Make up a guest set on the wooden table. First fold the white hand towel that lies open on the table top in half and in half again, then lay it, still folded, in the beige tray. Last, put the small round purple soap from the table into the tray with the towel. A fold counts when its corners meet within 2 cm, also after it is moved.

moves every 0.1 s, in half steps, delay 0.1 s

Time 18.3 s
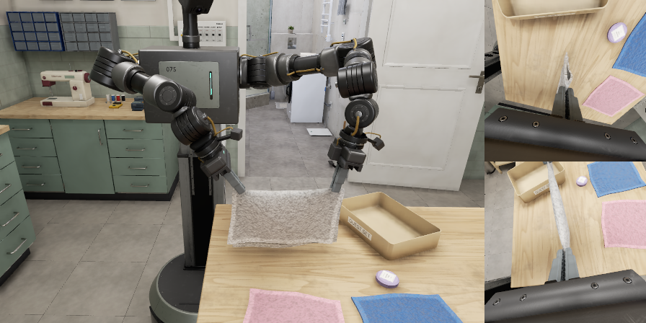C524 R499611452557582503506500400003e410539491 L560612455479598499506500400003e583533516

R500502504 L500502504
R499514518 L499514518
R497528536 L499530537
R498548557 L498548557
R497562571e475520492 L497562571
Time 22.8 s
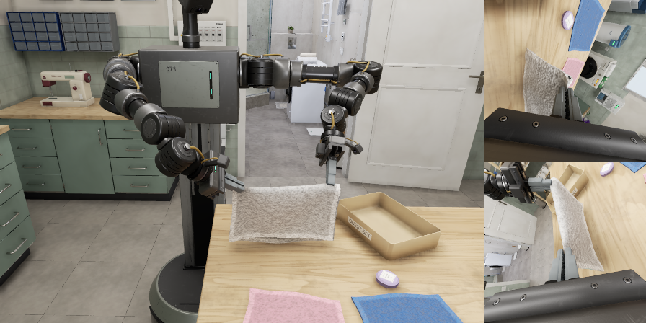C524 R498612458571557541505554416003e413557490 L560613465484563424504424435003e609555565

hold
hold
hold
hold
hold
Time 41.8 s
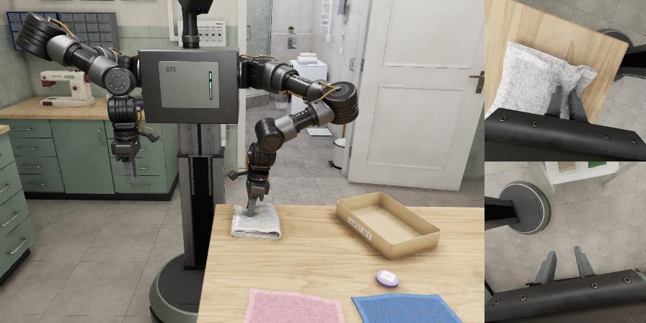C524 R414622489500600500506500400035e362519496 L504659500483599499494500600014e572565504

hold
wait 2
L501492494
L502466485
L501436475
Re498500499 L500410472e506426501
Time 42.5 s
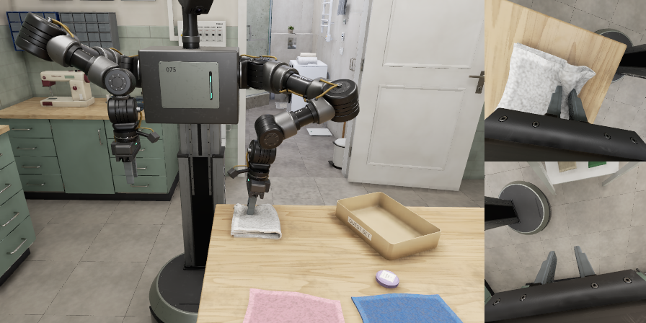C524 R414622488500600500506500400035e362519496 L505655498483599499494500600013e572562503

L499396474e503416502
L500392477500500500500e507418509
L500392477e504422512
L503394476
L512396477
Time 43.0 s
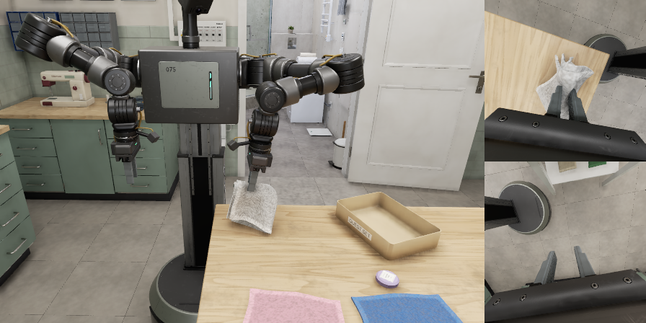C524 R414622488500600500506500400035e362519496 L505625491483599499494500600013e573539506

L524402475500498500500
L553430473500496500500
L584462473500492500500e549472555
L604484474500490500500e558484563
L609494477500490500500e556496562
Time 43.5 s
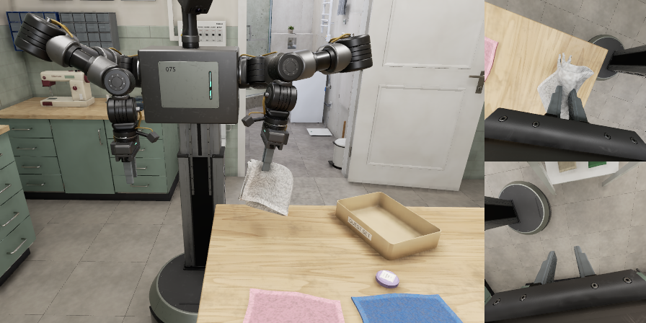C524 R414622488500600500506500400035e362519496 L521610484483598498490500600013e583529518

L610500479500490500500e549512555
L607500477499490497500e544508552
L607498477499490497500e532496547
L608498476501488498500e528498542
L606498475500488500500e523504535
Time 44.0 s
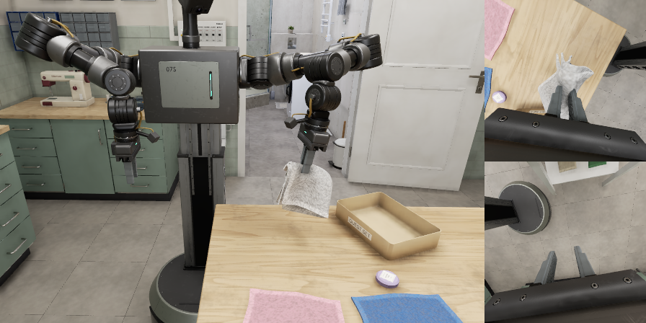C524 R414622488500600500506500400035e362519496 L549609479483598497482500598013e594530531

L607500477498490499500
L609500477499490497500
L607500477501490498500
L606498475501490498500
L608498476499488497500
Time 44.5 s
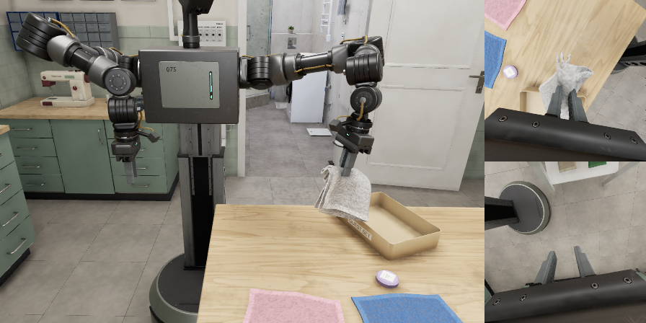C524 R414622488500600500506500400035e362519496 L573609474483598496475499597013e597532536

L608498476499488497500
L608498476498490499500e486492477
L603498475498490499500
L595498477499490497500
L576500482501492498500
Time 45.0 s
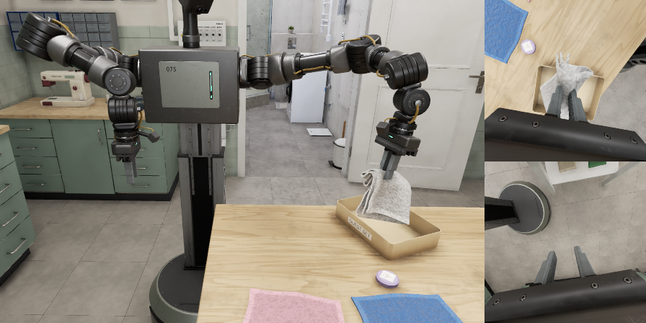C524 R414622488500600500506500400035e362519496 L603609468483598494466500594013e593532529

L556500484501494498500
L529498490
hold
hold
hold
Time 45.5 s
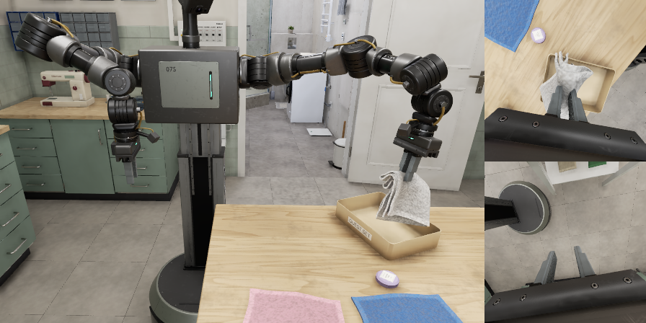C524 R414622488500600500506500400035e362519496 L611609466484599494465500594013e589533523

hold
hold
L500500500500496500500
hold
hold
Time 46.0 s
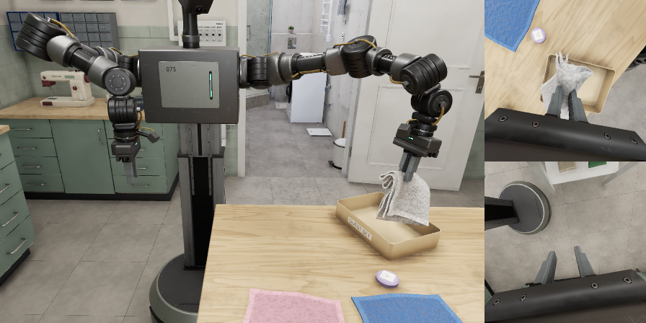C524 R414622488500600500506500400035e362519496 L611609466484599494464500593013e589533523

hold
hold
hold
hold
hold
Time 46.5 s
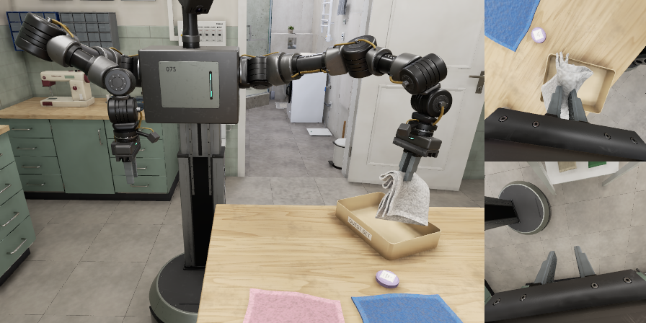C524 R414622488500600500506500400035e362519496 L611609466484599494464500593013e589533523

hold
hold
hold
hold
hold
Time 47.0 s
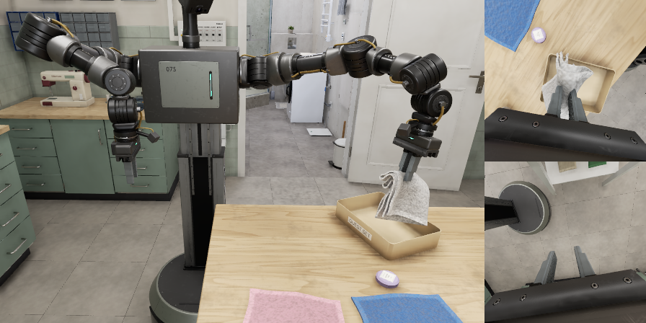C524 R414622488500600500506500400035e362519496 L611609466484599494464500593013e589533523

hold
hold
hold
L501502503
L506518510
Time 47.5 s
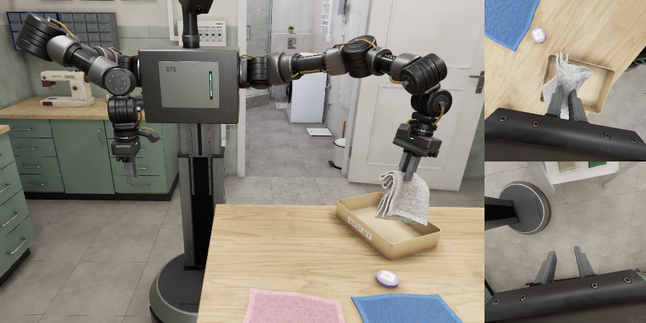C524 R414622488500600500506500400035e362519496 L611609466484599494464500593013e589533523

L514538520
L514556523
L512566519
L506568513
L500566512
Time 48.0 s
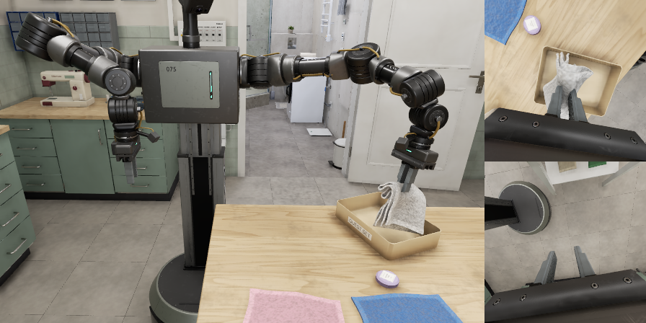C524 R414622488500600500506500400035e362519496 L613621471484599494463500593013e593538527

L489560522
L484552535
L480540546
L477534551
L478534549
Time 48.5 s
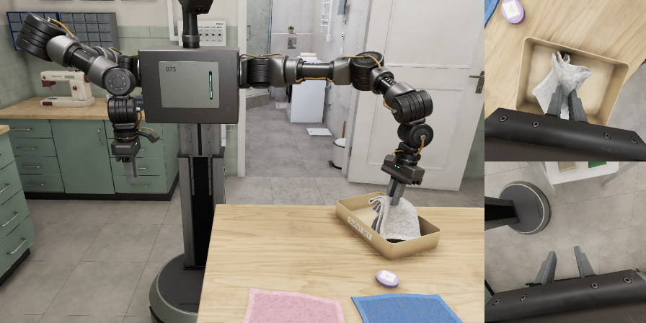C524 R414622488500600500506500400035e362519496 L609636479484599494463500593013e601546539

L478536545
L479538539
L479540539e515528537
L480542537
L482542538
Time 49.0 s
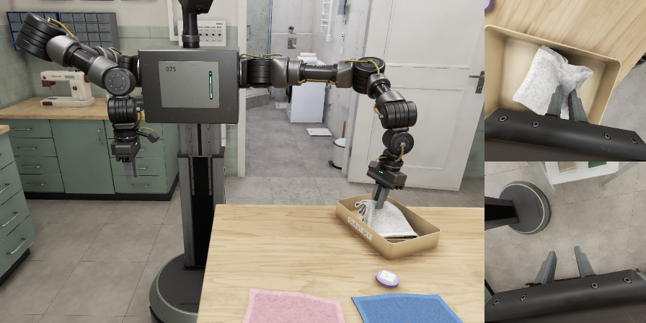C524 R414622488500600500506500400035e362519496 L604646490484599494463500593013e606552550

L484536530
L485532526
L486530520
L487530518
L489530514
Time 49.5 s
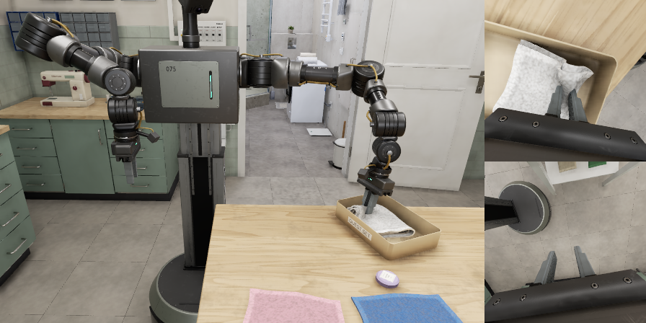C524 R414622488500600500506500400035e362519496 L600654496484599494463500593013e607555554

L489528514
L492518509
hold
hold
hold
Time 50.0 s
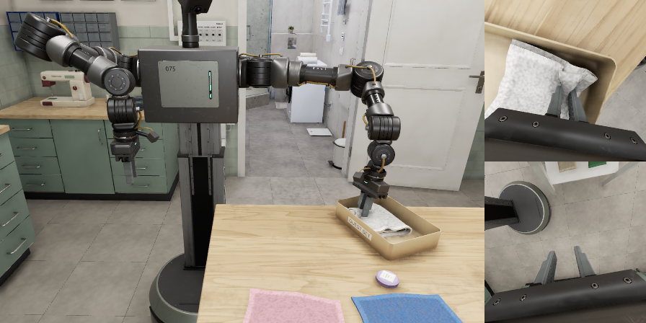C524 R414622489500600500506500400035e362519496 L598657497484598492463501593013e607556555

L501510505503502499540
L501510505503502499540
L502510504503500499540
L502510504502500501540
L502506501502500501528
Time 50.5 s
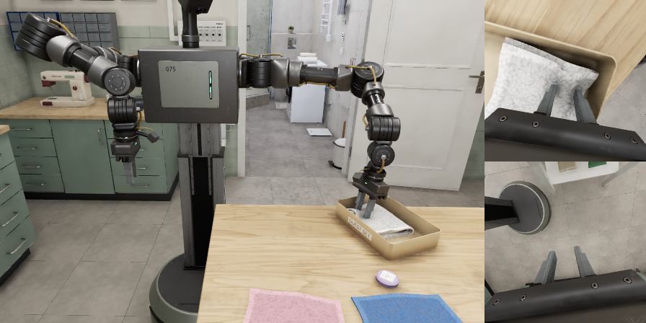C524 R414622488500600500506500400035e362519496 L599658498485599493464501593041e607556555

hold
hold
hold
L502504492
L507504481
L511502469
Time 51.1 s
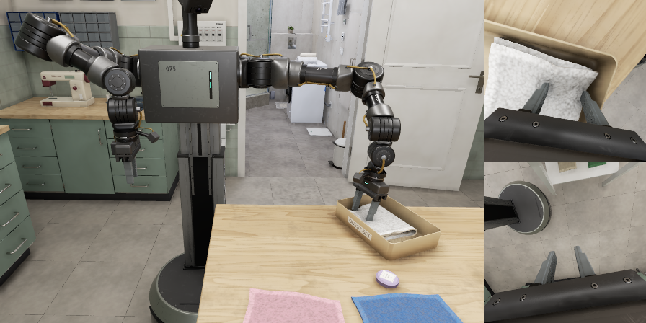C524 R414622489500600500506500400035e362519496 L599658497484599494464500593062e607556553

L513498466
L511484474
L505464487
L501436494
L498412499
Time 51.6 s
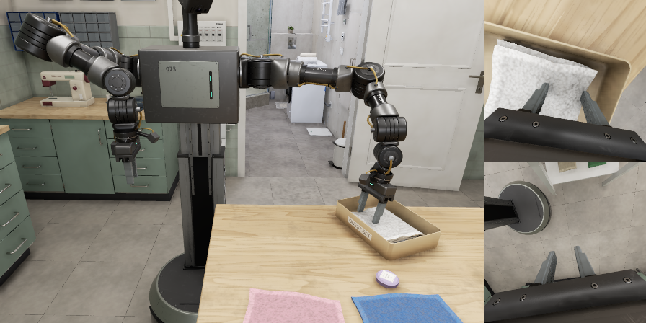C524 R414622488500600500506500400035e362519496 L601655492484599494464500593062e606555550

L495402488499494502500
L492406467496484502500
L488434435495468504500
L482476401491450507500e481484449
L479506378489438510500
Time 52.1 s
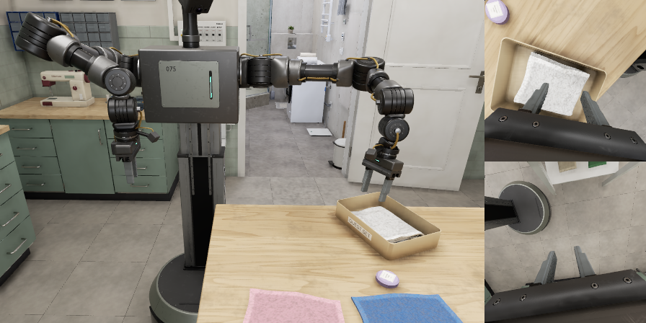C524 R414622489500600500506500400035e362519496 L600632483484598488449502586062e605549548

L478516368487432511500
L477520370485432510500
L479520371485432510500
L481520372485434510500
L482518378486436508500
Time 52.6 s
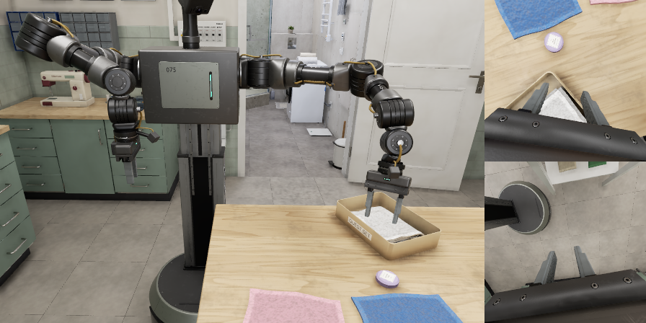C524 R414622488500600500506500400035e362519496 L595637450488594469410503543062e596553529

L484518395487446506500
L488512423490458506500
L494508455493474503500
L498502480
hold
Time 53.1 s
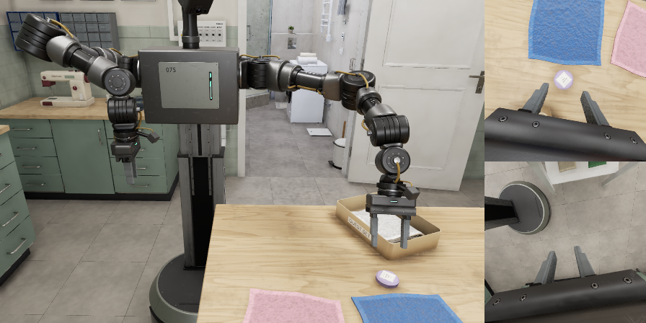C524 R414622488500600500506500400035e362519496 L592640430496591459400500508062e587558518

L500500500498500499500
hold
hold
L500516493500500500523
L501536487
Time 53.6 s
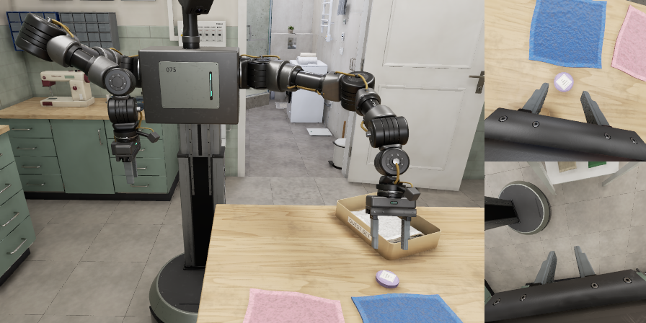C524 R414622488500600500506500400035e362519496 L592640429497591458400500507062e587559517

L500550481
L501554479
L500548481
L501538487
L501530491
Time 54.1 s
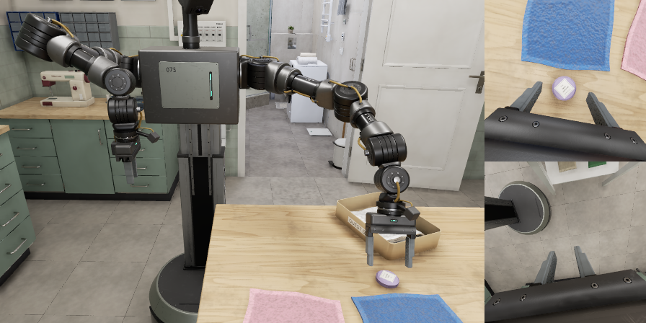C524 R414622488500600500506500400035e362519496 L592651425497591458400500507085e580566511

L500528493
L498530492
L498526492
L499516495
hold
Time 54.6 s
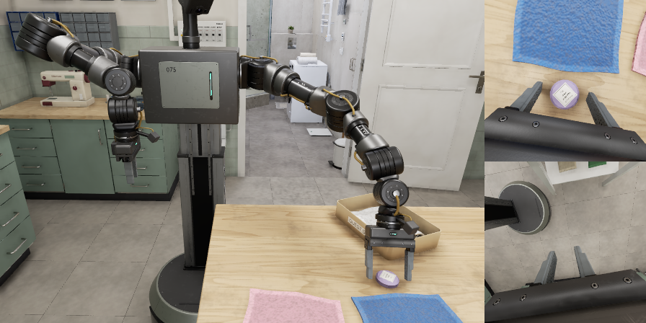C524 R414622488500600500506500400035e362519496 L592660422497591458400500507085e574572507

hold
hold
L500500500500500500460
hold
hold
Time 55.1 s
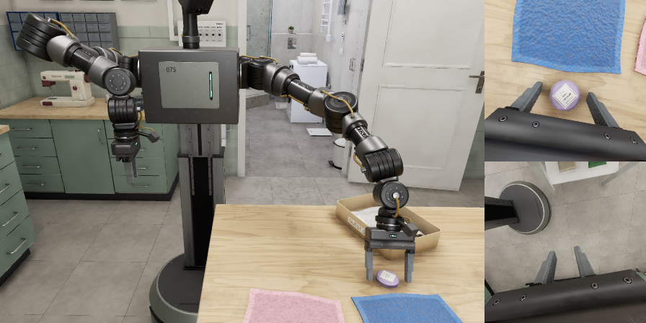C524 R414622488500600500506500400035e362519496 L592660422497591458400500507085e574573506

hold
hold
hold
hold
hold
L501492503500500500491
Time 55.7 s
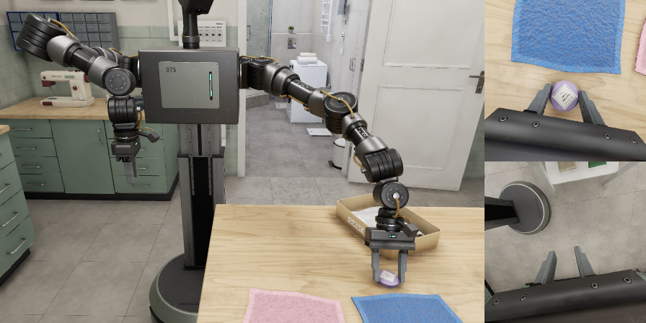C524 R414622488500600500506500400035e362519496 L592660422497591458400500507052e574573506

L500478507
L500462512
L501450514
L501450514
L500458512
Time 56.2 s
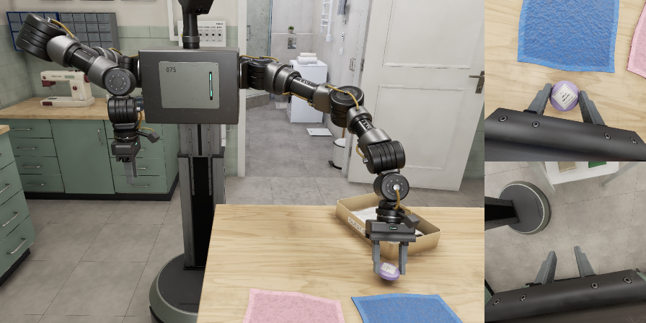C524 R414622488500600500506500400035e362520496 L592654424497591458400500507052e579567510

L500474507
L499488502
hold
L500500500
hold
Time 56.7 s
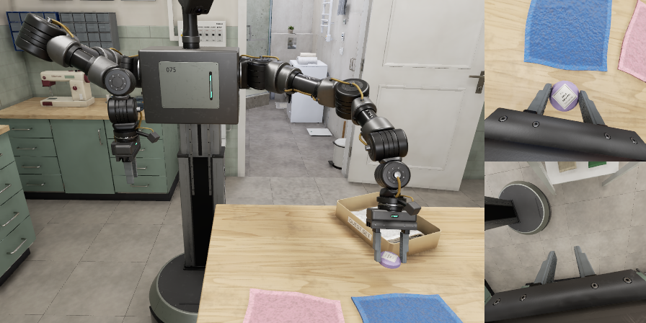C524 R414622488500600500506500400035e362520496 L592647425497591458400500507052e582563513

L501496503
L500478504
L501454510
L505430524
Re498500499 L510418541e544444547
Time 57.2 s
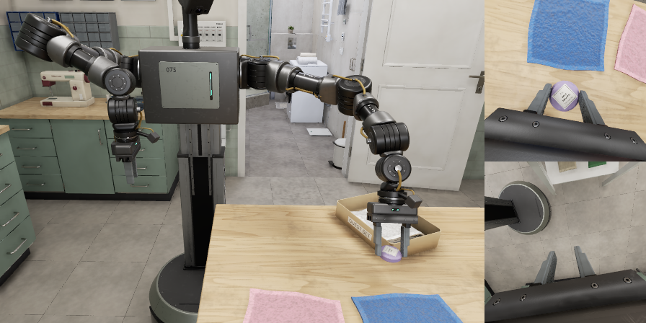C524 R414622488500600500506500400035e362519496 L593639428497591458400500507052e586558516

L524436570
L537466594
L545492608
L548500610
L547504612
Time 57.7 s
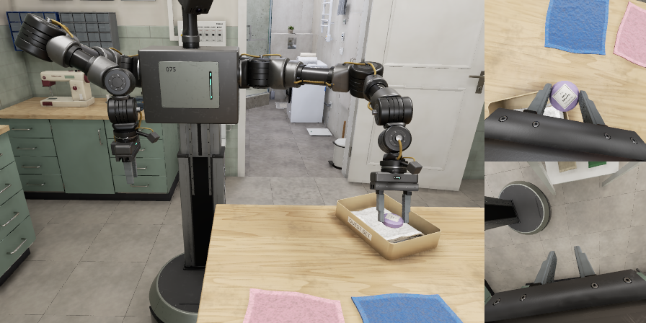C524 R414622488500600500506500400035e362520496 L601631451498591458400500507052e602553540

L545504608
L542504602
L538504592
L530502574
L522502553
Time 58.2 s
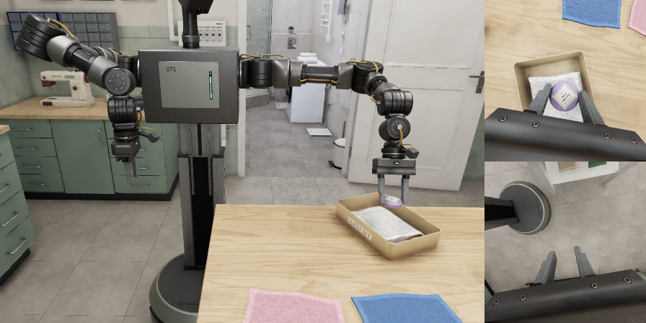C524 R414622489500600500506500400035e362520496 L611632476497591458400500507052e609555565

L511502525
L502500508
hold
hold
hold
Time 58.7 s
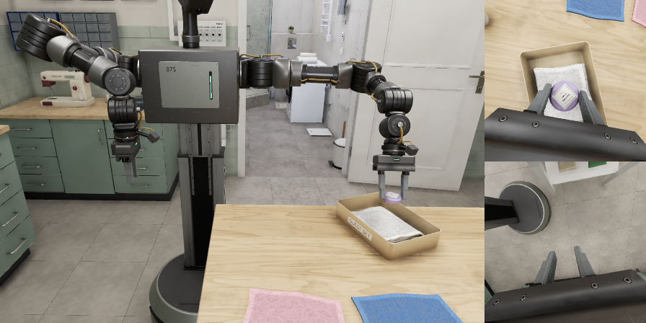C524 R414622488500600500506500400035e362520496 L613632479497591458400500507052e610555568

L496518502
L492540505
L491558507
L491562507
L491554507
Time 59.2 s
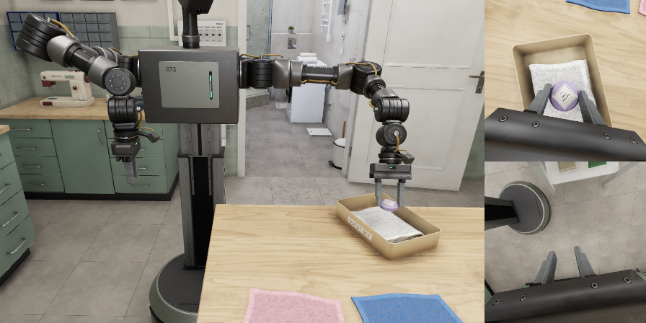C524 R414622488500600500506500400035e362520496 L611642480497591458400500507052e610557567

L494544506
L496536502
L499532502
L499530502
L499528502
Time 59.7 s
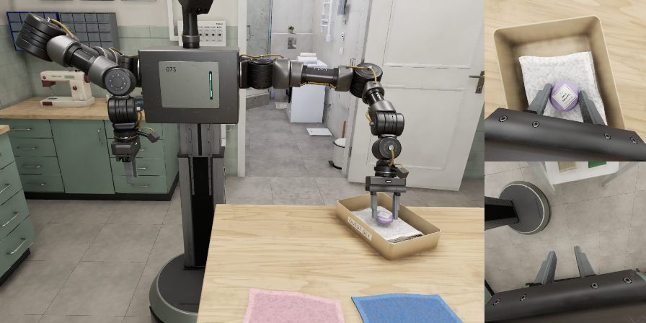C524 R414622488500600500506500400035e362520496 L610652481497591458400500507052e609558564

L499518502
L500506500
hold
hold
L500500500500500500520
hold
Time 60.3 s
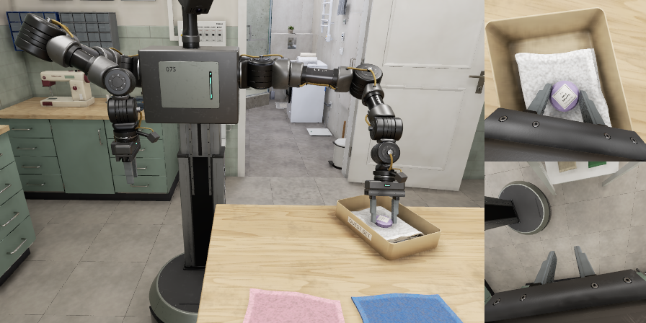C524 R414622488500600500506500400035e362520496 L610654481497591458400500507052e609559563

hold
hold
hold
hold
hold
hold
